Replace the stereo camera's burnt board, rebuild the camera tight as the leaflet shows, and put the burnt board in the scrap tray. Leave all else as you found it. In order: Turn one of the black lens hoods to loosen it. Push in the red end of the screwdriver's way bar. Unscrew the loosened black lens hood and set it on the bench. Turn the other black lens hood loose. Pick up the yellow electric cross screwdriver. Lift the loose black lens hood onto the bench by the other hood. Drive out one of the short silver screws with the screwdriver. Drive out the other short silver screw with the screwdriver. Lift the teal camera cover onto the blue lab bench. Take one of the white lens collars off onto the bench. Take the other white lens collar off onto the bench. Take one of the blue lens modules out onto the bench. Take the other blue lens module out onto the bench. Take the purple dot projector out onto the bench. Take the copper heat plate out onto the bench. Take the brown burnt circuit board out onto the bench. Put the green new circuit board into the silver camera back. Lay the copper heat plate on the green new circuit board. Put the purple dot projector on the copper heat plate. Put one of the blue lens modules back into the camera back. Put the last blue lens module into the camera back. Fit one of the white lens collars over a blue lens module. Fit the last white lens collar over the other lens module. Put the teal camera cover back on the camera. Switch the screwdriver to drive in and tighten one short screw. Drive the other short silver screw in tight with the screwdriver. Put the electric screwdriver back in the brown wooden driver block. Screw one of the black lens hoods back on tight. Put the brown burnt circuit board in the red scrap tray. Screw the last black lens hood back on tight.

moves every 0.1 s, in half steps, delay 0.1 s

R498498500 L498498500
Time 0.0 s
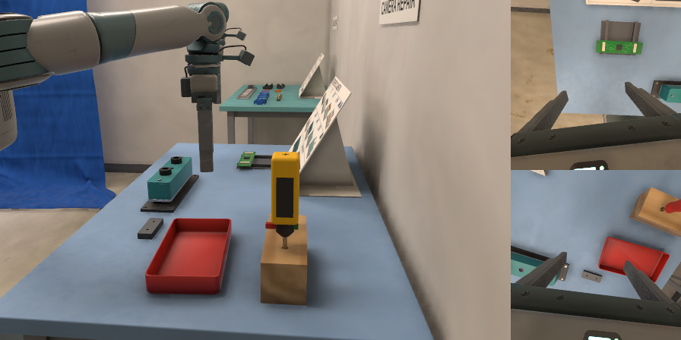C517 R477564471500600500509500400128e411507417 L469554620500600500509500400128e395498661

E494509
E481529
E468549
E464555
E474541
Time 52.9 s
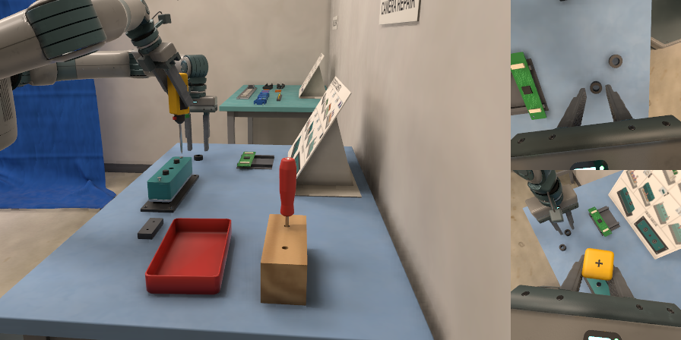C517 R452547554536585538573500432042e423497445 L454593606500600500400500510044e394527668

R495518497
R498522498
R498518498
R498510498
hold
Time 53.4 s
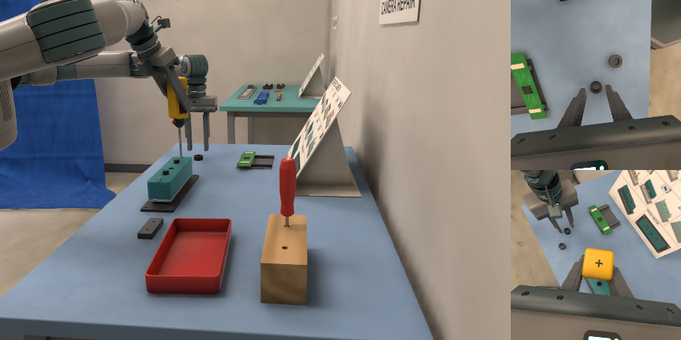C517 R452549554536585538573500432042e423499444 L454593606500600500400500510044e394527668

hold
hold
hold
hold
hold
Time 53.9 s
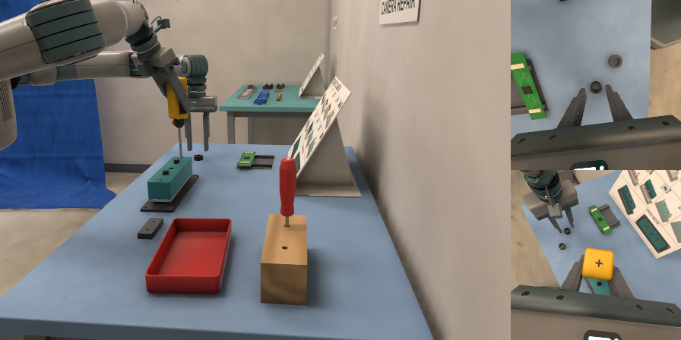C517 R452550554536585538573500432042e423499444 L454593606500600500400500510044e394527667

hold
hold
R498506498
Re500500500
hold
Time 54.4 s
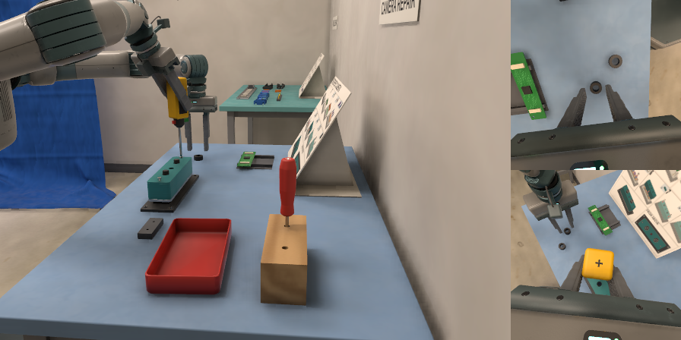C517 R452549554536585538573500432042e423499444 L454593606500600500400500510044e394527667

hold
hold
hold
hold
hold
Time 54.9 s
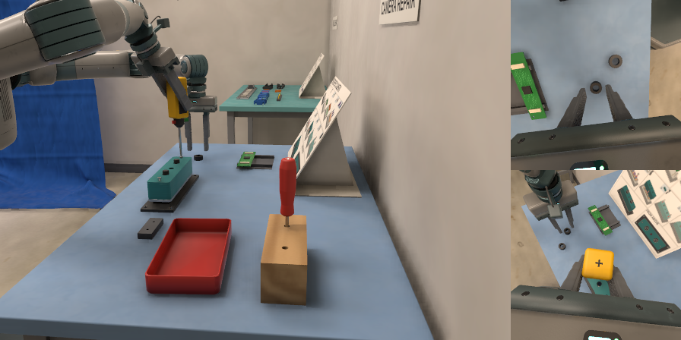C517 R452549554536585538573500432042e423498444 L454593606500600500400500510044e394527667

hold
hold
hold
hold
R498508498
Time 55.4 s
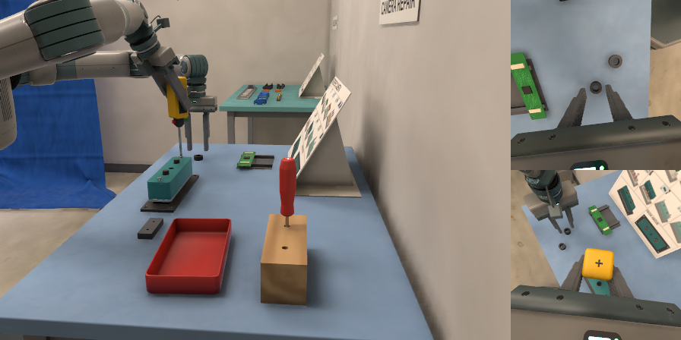C517 R452549554536585538573500432042e423498444 L454593606500600500400500510044e394527667

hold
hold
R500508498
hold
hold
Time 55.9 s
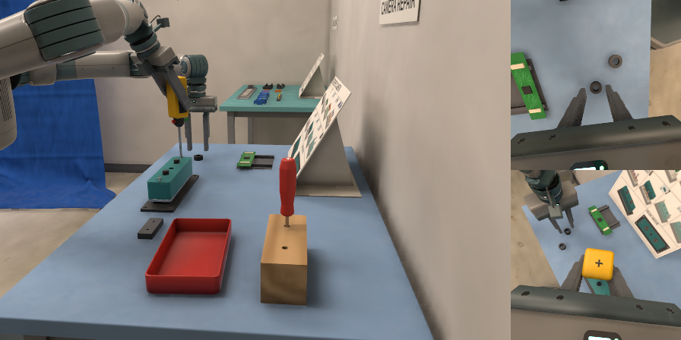C517 R452549554536585538573500432042e423498444 L454593606500600500400500510044e394527667

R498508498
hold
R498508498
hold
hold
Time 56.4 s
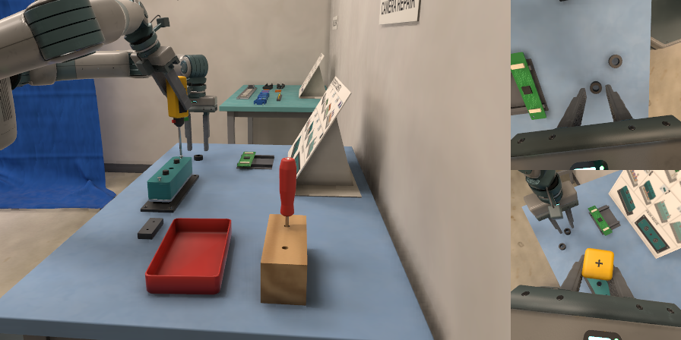C517 R452549554536585538573500432042e423498444 L454593606500600500400500510044e394527667

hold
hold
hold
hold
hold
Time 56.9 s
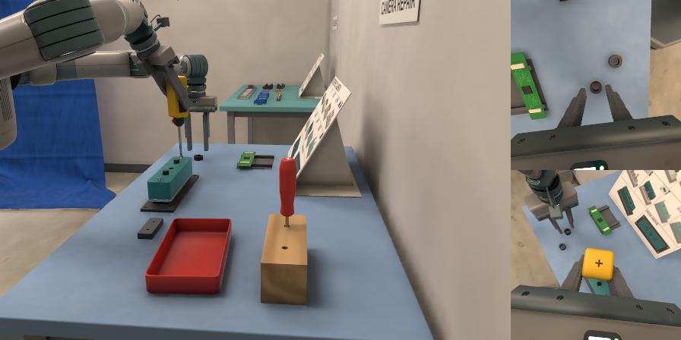C517 R452549554536585538573500432042e423498444 L454593606500600500400500510044e394527667

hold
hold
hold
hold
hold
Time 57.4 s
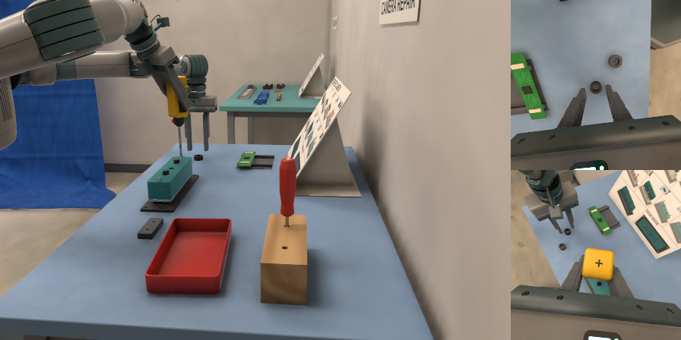C517 R452549554536585538573500432042e423498444 L454593606500600500400500510044e394527667

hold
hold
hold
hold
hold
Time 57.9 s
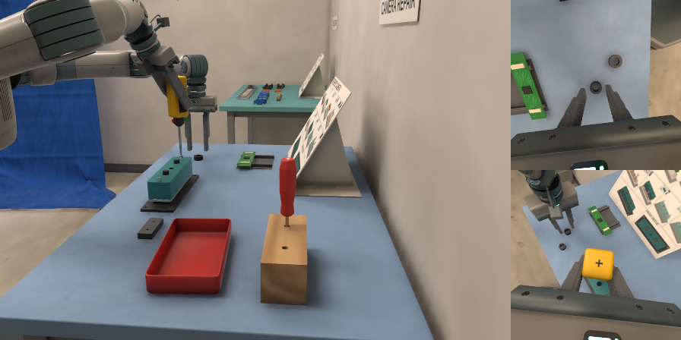C517 R452549554536585538573500432042e423498444 L454593606500600500400500510044e394527667

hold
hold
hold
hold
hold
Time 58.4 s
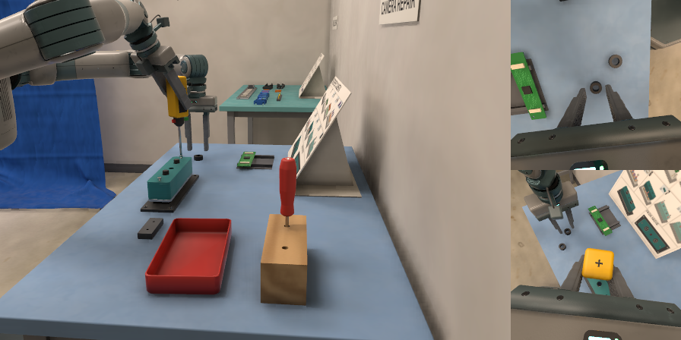C517 R452549554536585538573500432042e423498444 L454593606500600500400500510044e394527667

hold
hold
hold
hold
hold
